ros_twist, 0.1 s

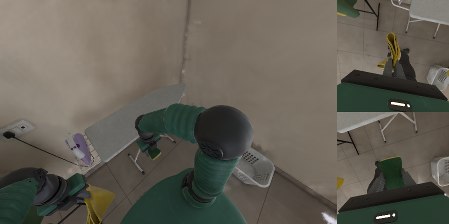R 344 -162 211, -1 0 -100, -1 -100 0, 52. L 345 157 282, 0 0 -100, -1 -100 0, 8. Base. Head -43 49. Camera 89 -51 841, 48 -45 -75, -68 -73 0

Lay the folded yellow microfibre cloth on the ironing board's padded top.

right_twist: {linear: {x: 0.000, y: 0.000, z: 0.000}, angular: {x: 0.00, y: 0.00, z: 0.00}}
right_gripper: {position: 0.050}
left_twist: {linear: {x: 0.000, y: 0.000, z: 0.000}, angular: {x: 0.00, y: 0.00, z: 0.00}}
left_gripper: {position: 0.004}
cmd_vel: {linear: {x: 0.155, y: -0.275}, angular: {z: 0.03}}
head: {pan: 0.00, tilt: 0.00}
